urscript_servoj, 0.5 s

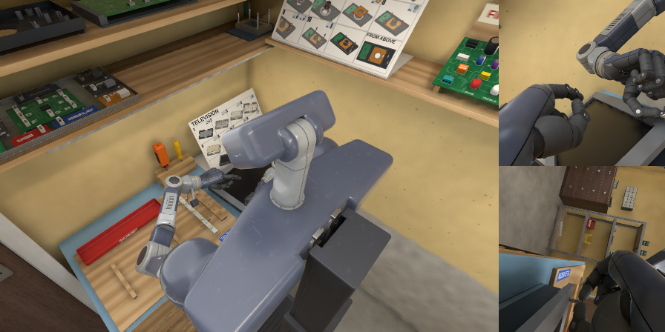R joints 105 33 -102 91 99 -94 -166, 340 -172 879, 54 67 -51, -76 65 4, 0, tips 18 36 107, 19 55 108, 7 44 67, -10 42 60, -21 40 54. L joints 1 50 -60 50 116 -65 -89, 442 -177 932, -18 -55 -81, 24 78 -58, 0, tips 33 -78 95, 28 -109 122, 5 -40 64, -10 -37 59, -22 -38 55. Torso joints 635. Base. Camera -147 290 1828, 49 -50 -72, -72 -70 -1
servoj([1.8312, 0.5707, -1.7754, 1.5913, 1.7255, -1.6331, -2.8895]) # right
rq_move(255) # right
set_thumb([0.018, 0.036, 0.107]) # right
set_index([0.019, 0.055, 0.108]) # right
set_middle([0.007, 0.044, 0.067]) # right
set_ring([-0.010, 0.042, 0.060]) # right
set_little([-0.021, 0.040, 0.054]) # right
servoj([0.0103, 0.8703, -1.0412, 0.8767, 2.0167, -1.1425, -1.5525]) # left
rq_move(255) # left
set_thumb([0.033, -0.078, 0.095]) # left
set_index([0.028, -0.109, 0.122]) # left
set_middle([0.005, -0.040, 0.064]) # left
set_ring([-0.010, -0.037, 0.059]) # left
set_little([-0.022, -0.038, 0.055]) # left
set_torso([0.635])
set_base([0.000, 0.000, 0.0000])

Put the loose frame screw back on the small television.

servoj([1.8298, 0.5661, -1.7791, 1.5769, 1.7203, -1.6305, -2.9028]) # right
rq_move(254) # right
set_thumb([0.018, 0.038, 0.106]) # right
set_index([0.019, 0.053, 0.107]) # right
set_middle([0.005, -0.040, 0.065]) # left
set_little([-0.022, -0.037, 0.055]) # left
